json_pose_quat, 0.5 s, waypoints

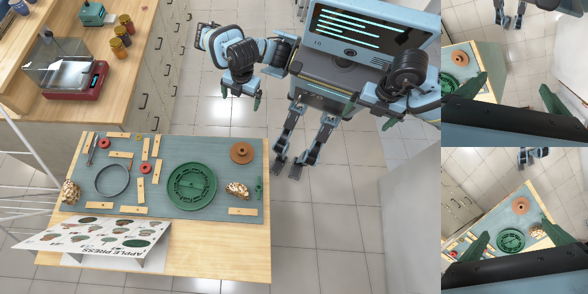R 422 -265 354, 0 0 -100, 0 100 0, 110. L 344 123 396, 0 0 -100, 0 100 0, 110. Base. Camera 913 -48 1051, -38 -25 -89, -47 88 -4
{"right": {"position": [0.422, -0.265, 0.354], "rotation": [0.001, 0.000, 1.000, 0.001], "gripper": 0.110}, "left": {"position": [0.344, 0.123, 0.396], "rotation": [0.001, 0.000, 1.000, -0.001], "gripper": 0.110}, "base": [0.000, 0.000, 0.000]}

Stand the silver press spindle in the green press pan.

{"right": {"position": [0.423, -0.265, 0.354], "rotation": [0.001, 0.000, 1.000, 0.000]}, "left": {"position": [0.343, 0.123, 0.397], "rotation": [-0.001, 0.000, 1.000, 0.000]}, "base": [-0.030, -0.078, 0.106]}
